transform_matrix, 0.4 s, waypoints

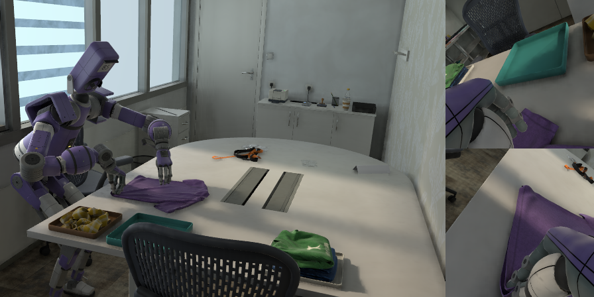R 366 -136 28, -2 -9 -100, 22 97 -9, 0, tips 13 45 125, 23 51 126, 3 47 125, -13 47 122. L 592 -108 106, 2 -4 -100, -58 81 -5, 28, tips 15 -25 124, 21 -69 126, 4 -69 125, -12 -69 122. Base. Camera 1384 -1879 782, -27 93 -26, 95 29 6
right matrix: -0.976 0.216 -0.016 0.366 0.217 0.972 -0.087 -0.136 -0.003 -0.089 -0.996 0.028; gripper: 0.000; thumb: 0.013 0.045 0.125; index: 0.023 0.051 0.126; middle: 0.003 0.047 0.125; ring: -0.013 0.047 0.122
left matrix: -0.811 -0.585 0.024 0.592 -0.585 0.810 -0.042 -0.108 0.005 -0.048 -0.999 0.106; gripper: 0.028; thumb: 0.015 -0.025 0.124; index: 0.021 -0.069 0.126; middle: 0.004 -0.069 0.125; ring: -0.012 -0.069 0.122
base: 0.000 0.000 0.000

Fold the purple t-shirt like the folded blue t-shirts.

right matrix: -0.978 0.208 -0.016 0.366 0.209 0.974 -0.087 -0.136 -0.003 -0.089 -0.996 0.028; thumb: 0.019 0.074 0.111; index: 0.018 0.030 0.116; middle: 0.005 0.038 0.120
left matrix: -0.806 -0.589 0.050 0.630 -0.592 0.804 -0.065 -0.165 -0.002 -0.082 -0.997 0.086; gripper: 0.029
